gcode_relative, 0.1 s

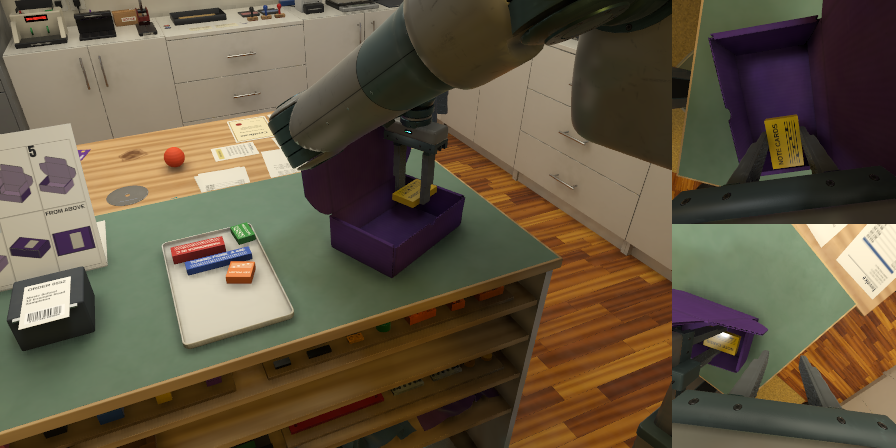R 674 -193 200, -10 -3 -99, 44 -90 -2, 56. L 570 -39 85, -1 0 -100, 97 24 -1, 55. Base. Camera -184 626 662, 71 -44 -55, -54 -84 -3

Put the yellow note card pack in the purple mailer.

T2 G91 G1 X-0.9 Y1.3 Z-15.9 A0.0 B0.0 C0.0 S47.7
